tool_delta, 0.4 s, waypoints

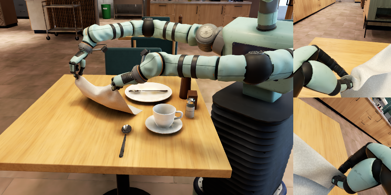R -300 360 961, -7 99 -7, -65 -10 -76, 0, tips 13 35 103, 14 45 104, 5 37 53. L -111 344 805, -32 71 63, 89 0 46, 0, tips 12 -33 104, 14 -44 105, 6 -38 54. Camera 492, 0 43 90, 100 0 0

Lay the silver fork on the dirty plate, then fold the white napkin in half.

R500438400507500500501t501511496i502490495m500500500 L587570451497497504500t501493498i501506498m500500500
